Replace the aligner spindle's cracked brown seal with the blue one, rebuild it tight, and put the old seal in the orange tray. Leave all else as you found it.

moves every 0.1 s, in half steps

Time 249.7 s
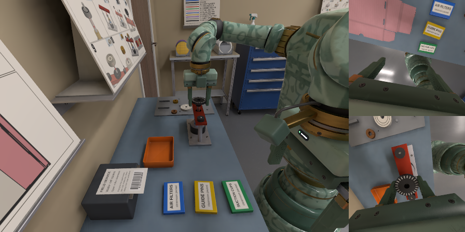C532 R520578390500600500600500499053e543519458 L546567291500600499499501600110e578527229

R500510500
hold
hold
hold
R502514499
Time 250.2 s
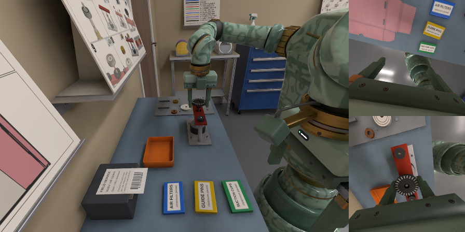C532 R520580390500600500600500499053e543520458 L546567291501600499499501600110e578527229

R502530499
R499532498
R499522498
R500512500
R500506500501500502514
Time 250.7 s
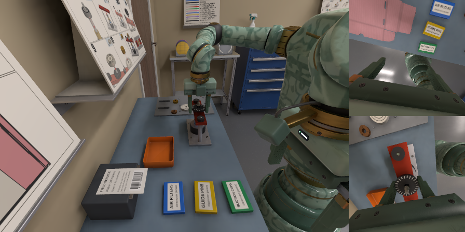C532 R520586390500600500600500499053e543524458 L546567291501600499499501600110e578527229

hold
R499500498
R502500499
R502498499
R500490500
R500480500
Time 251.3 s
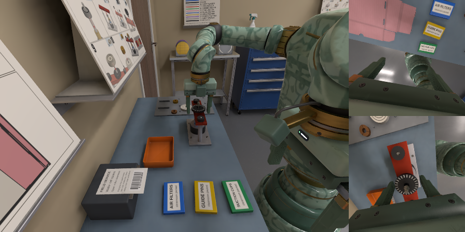C532 R520586390500600501600501499067e542523458 L546567291501600499499501600110e578527229

R503468501
R503458501
R502446499
R500444506499494498504
R493464537499468498500
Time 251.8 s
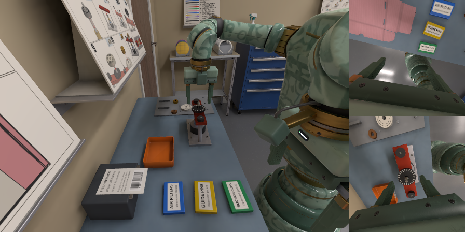C532 R520574390500600500600500501067e544517458 L546567291501600499499501600110e578527229

R488492573500440500503
R484522597500422500500
R483540604502416499504
R481550604502412499500
R482554602503412501500
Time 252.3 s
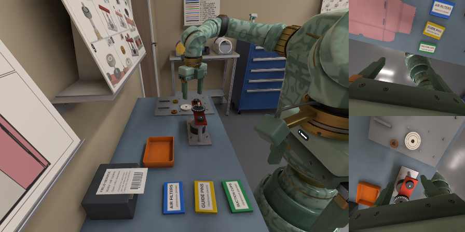C532 R516580414500600500576500564071e555517474 L546567291501600499499501600110e578527229

R483558599503414501500
R485560592502418499500
R486556574502428499500
R490548556501442502500
R494536533501460502500
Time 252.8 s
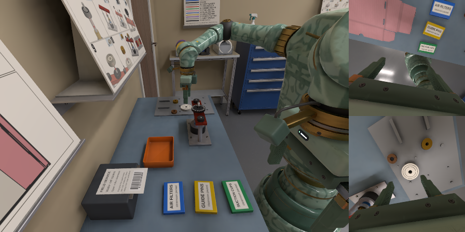C532 R512596436500600500517500598071e564523483 L546567291501600499499501600110e578527229

R498524516502476499500
R500514506502488499500
hold
hold
hold
R500500500
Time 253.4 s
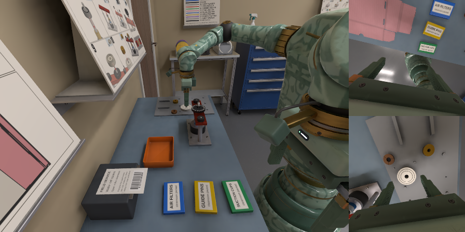C532 R511599438500600500506500600071e564524483 L546567291501600499499501600110e578527229

hold
hold
hold
R500518500
R500538500
R500540500
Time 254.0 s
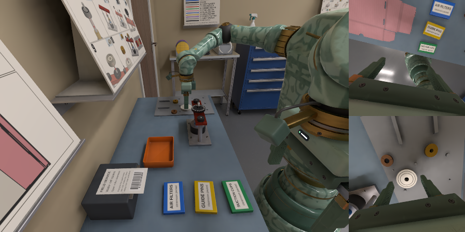C532 R511605438500600501506499600071e564526482 L546567291501600499499501600110e578527229

R502530499498498501500
R502520499
R500512500
R500506500
R500502500500500500476
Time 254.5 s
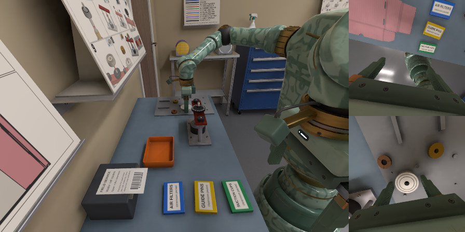C532 R511609438500600500505500600071e563528482 L546567291501600499499501600110e578527229

hold
hold
hold
R502496499
R502484499
R502468499
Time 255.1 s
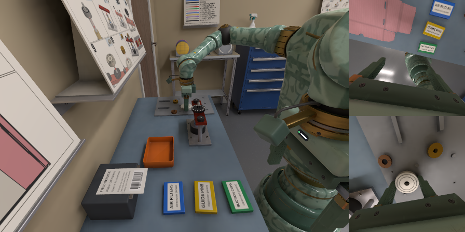C532 R511607438500600500505500600057e563528482 L546567291501600499499501600110e578527229

R502446493
R504426483
R509408462
R514396438502498499500e483446479
R517396418
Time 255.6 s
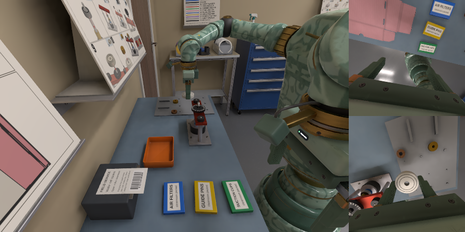C532 R513585428499600500504500600057e563518481 L546567291501600499499501600110e578527229

R520404404500496500500
R522416392
R522430388
R522450386499498498500
R521472391
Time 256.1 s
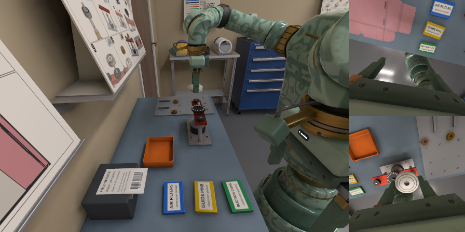C532 R518566400500600501502499600057e552507466 L546567291501600499499501600110e578527229

R517504418
R510530449498498501500
R504534477
R502524493
hold
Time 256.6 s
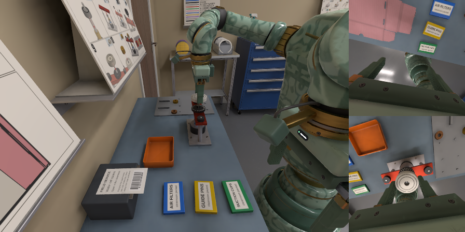C532 R520572390500600500501500600057e545509458 L546567291501600499499501600110e578527229

R502502499
hold
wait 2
R502502499
R502506499
R501510502
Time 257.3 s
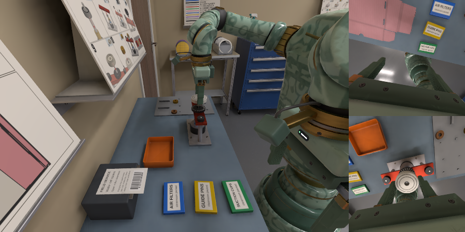C532 R520573390500600500501500600057e545509457 L546567291501600499499501600110e578527229

R501510502
R500510500
R502510499
R502510499
R500510500
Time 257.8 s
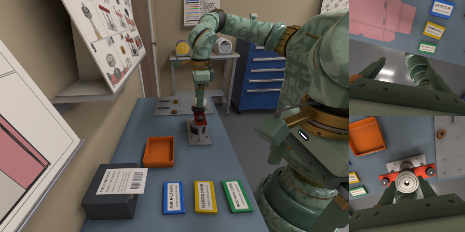C532 R520576390500600500501500600057e545511458 L546567291501600499499501600110e578527229

R500510500
R500510500
R503510501
R503510501
R500508500
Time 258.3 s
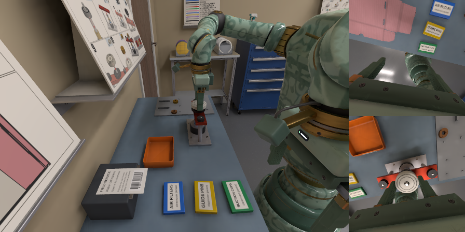C532 R520579390500600500501500600057e544513458 L546567291501600499499501600110e578527229

R500508500
hold
hold
hold
R502500499500500500514
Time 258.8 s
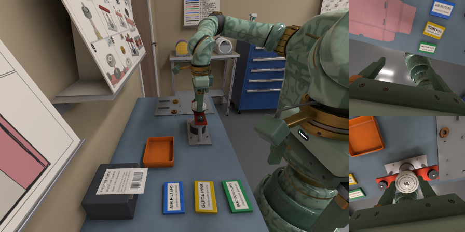C532 R520581390500600500501500600057e544514458 L546567291501600499499501600110e578527229

hold
hold
hold
R501494502
R501484502
R502470499
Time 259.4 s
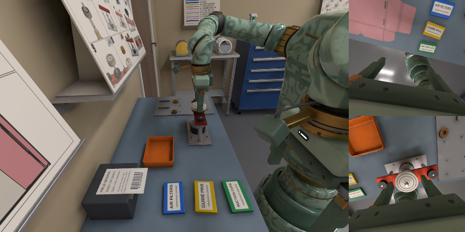C532 R520579390500600500501500600071e544513458 L546567291501600499499501600110e578527229

R502456499
R495456519500502500493
R482466552500508500500
R472486586500514500491
R464510611500518500500
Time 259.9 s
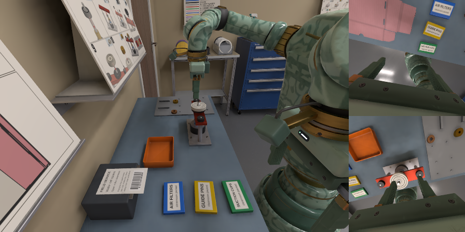C532 R517571400500600500507500600055e550509465 L546567291501600499499501600110e578527229

R460528621500520500491
R459538624502518499500
R458546622502518499494
R459550619501520502500
R460554617501520502500
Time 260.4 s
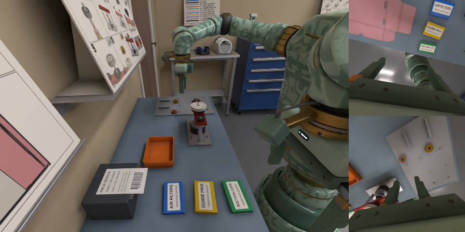C532 R506581433500600499524501597040e561516479 L546567291501600499499501600110e578527229

R461560614503518501500
R466560599503516501500
R474556577501514502500
R484546552501510502500
R489536528503506501500
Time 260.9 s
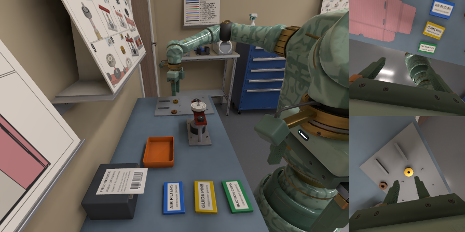C532 R498596456500600499537500593040e563524482 L546567291500600499499501600110e578527229

R494522511503504501500
R499510503500502500500
R501502502
hold
hold
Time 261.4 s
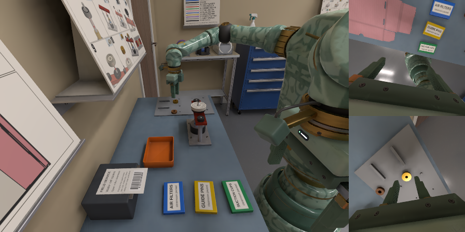C532 R497599458500600500539500592040e563525482 L546567291500600499499501600110e578527229

hold
R499520498
R499538498
R502540499
R500530500
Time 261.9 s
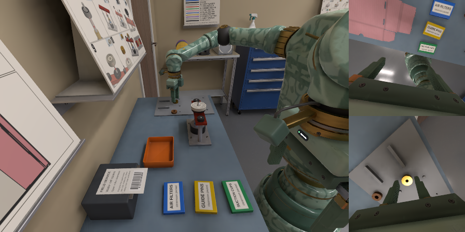C532 R497606457500600500539500592040e562528481 L546567291501600499499501600110e578527229

R501520502
R500512500
R502506499
R502500499501500502479
hold
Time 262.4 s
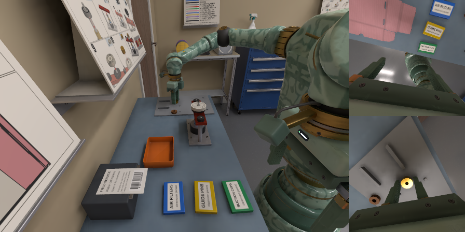C532 R497609457500600500539500592029e561530481 L546567291501600499499501600110e578527229

R500498500500500500500
hold
R500496500
R502486499
R503470497
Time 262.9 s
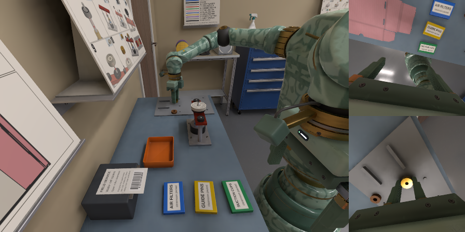C532 R497607457500600500539500592028e562529481 L546567291501600499499501600110e578527229

R509454484500494500500
R514440464500488500500
R522430435500482500500
R530426413499478498500e491458488
R536428400501476497500
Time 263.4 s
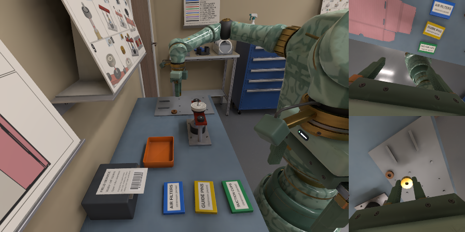C532 R502590442499600500525500597028e562521481 L546567291501600499499501600110e578527229

R539432392501474497500
R540436389499474498500
R539440388499474498500
R541444385499474498500
R541448385500474500500
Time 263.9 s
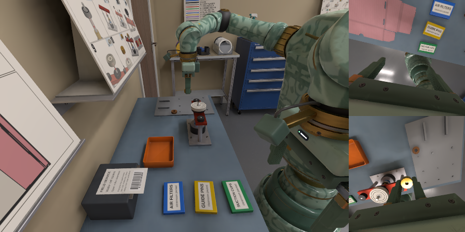C532 R512574413500600501502499600028e555511472 L546567291501600499499501600110e578527229

R540458389500476500500
R536468395497478499500
R529490415497482499500
R521510440497486499500
R513518467
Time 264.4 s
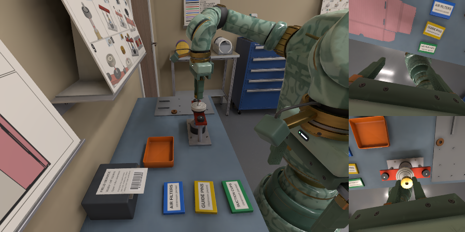C532 R520571391500600500485500599028e546507458 L546567291501600499499501600110e578527229

R504516490500498500500
R502510499
hold
hold
hold
R500502500
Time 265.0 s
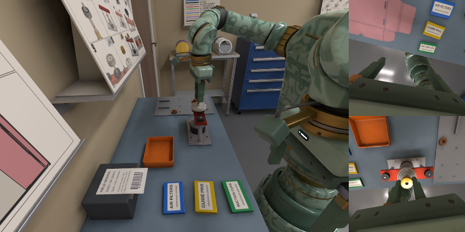C532 R520572390500600500485500599028e545508457 L546567291501600499499501600110e578527229

R500504500
R503508501
R503508501
R501508502
R500508500
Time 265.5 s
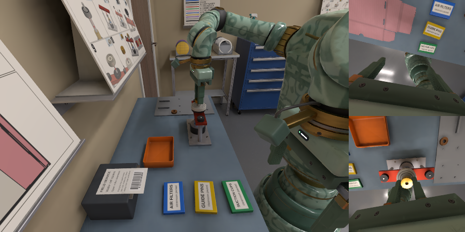C532 R520575390500600500485500599028e545509457 L546567291501600499499501600110e578527229

R500510500
R502510499
R502506499
hold
R502500499500500500500
hold
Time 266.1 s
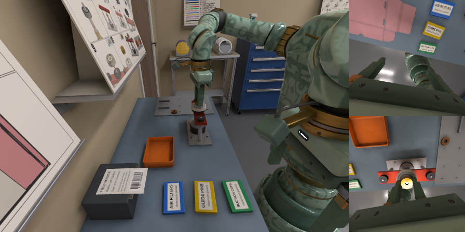C532 R520576390500600500485500599028e545510457 L546567291501600499499501600110e578527229

hold
R502500499498548501500
R502500499498598501500
R502500499498618501500
R502500499498618501500
